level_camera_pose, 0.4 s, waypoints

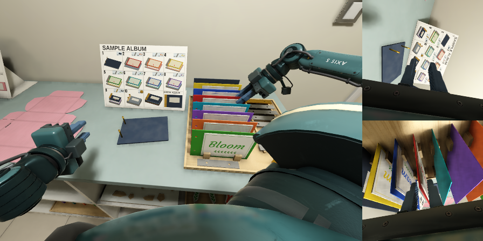R 229 341 474, -57 82 7, -8 2 -100, 20. L -280 307 280, -10 34 93, -3 -94 34, 26. Base. Head -36 44. Camera 486, 0 70 72, 100 0 0
R557585369443582507492502400020 L430577320490534593497406534026 B500500500 E500500

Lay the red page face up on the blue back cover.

R557586369443582506492502400000 L430577320490535593496406534026
